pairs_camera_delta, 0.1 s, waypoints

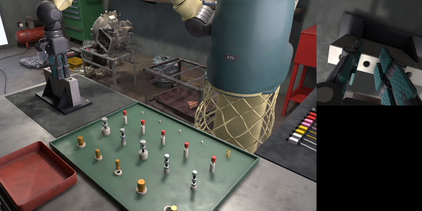R -397 -132 1044, 0 88 48, -73 -33 60, 30. Camera 522, 0 -88 -48

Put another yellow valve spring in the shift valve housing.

position x=+0 y=+1 z=+1 rotation rx=+0.1 ry=-0.1 rz=+0.1 grip=+1
